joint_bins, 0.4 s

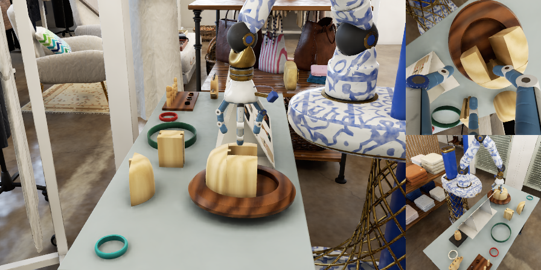R joints -42 24 -2 126 3 30 -2, 339 235 175, 0 1 -100, 77 64 0, 82, tips 0 -49 147, 43 24 147, -42 25 146. Torso joints 593. Base. Camera 154 1281 631, 24 -88 -40, -97 -26 -1

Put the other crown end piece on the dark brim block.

124 165 102 57 148 164 206 165 128 126 128 130 129 128 126 129 128 128 128 128 128
